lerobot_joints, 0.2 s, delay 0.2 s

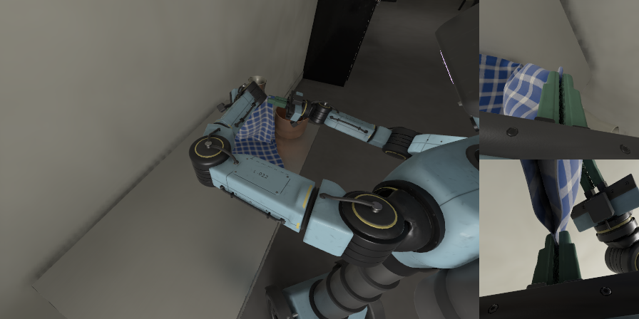R joints 54 2 -52 62 -33 23 -118, 603 148 290, 40 89 23, -85 45 -27, 3. L joints 84 45 -84 88 44 -71 -43, 646 307 234, 68 22 -70, 74 -13 66, 3. Torso joints 401. Camera -74 482 743, 65 -20 -73, -30 -96 -1
{"right_j1.pos": 53.5, "right_j2.pos": 2.1, "right_j3.pos": -52.3, "right_j4.pos": 61.9, "right_j5.pos": -33.1, "right_j6.pos": 22.6, "right_j7.pos": -117.7, "right_grip.pos": 3, "left_j1.pos": 84.0, "left_j2.pos": 44.6, "left_j3.pos": -84.4, "left_j4.pos": 88.3, "left_j5.pos": 44.4, "left_j6.pos": -71.1, "left_j7.pos": -42.6, "left_grip.pos": 3, "t1.pos": 401.0}

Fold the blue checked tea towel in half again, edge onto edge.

{"right_j1.pos": 53.0, "right_j2.pos": 2.4, "right_j3.pos": -52.5, "right_j4.pos": 63.0, "right_j5.pos": -33.5, "right_j6.pos": 22.2, "right_j7.pos": -117.9, "right_grip.pos": 0, "left_j1.pos": 83.8, "left_j2.pos": 44.9, "left_j3.pos": -84.4, "left_j4.pos": 88.7, "left_j5.pos": 44.2, "left_j6.pos": -71.2, "left_j7.pos": -42.3, "left_grip.pos": 0, "t1.pos": 401.0}
